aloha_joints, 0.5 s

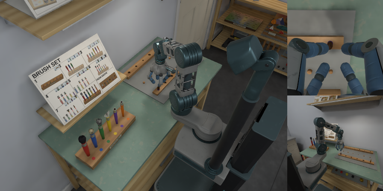R joints -4 34 -3 129 -1 54 -75, 466 -126 119, 0 1 -100, 70 71 1, 40, tips 0 -30 158, 29 0 157, 0 29 157, -29 0 157. Torso joints 593. Base. Camera -86 751 1184, 39 -52 -76, -80 -60 0
[-0.067, 0.595, -0.050, 2.245, -0.013, 0.947, -1.311, 0.25, 0.000, -0.030, 0.158, 0.029, 0.000, 0.157, 0.000, 0.029, 0.157, -0.029, 0.000, 0.157, 0.593, 0.000, 0.000, 0.000]

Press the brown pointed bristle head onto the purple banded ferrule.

[-0.044, 0.591, 0.001, 2.244, -0.009, 0.894, -1.326, 0.25, 0.000, -0.029, 0.158, 0.029, 0.000, 0.157, 0.000, 0.029, 0.157, -0.030, 0.000, 0.157, 0.593, 0.000, 0.000, 0.000]
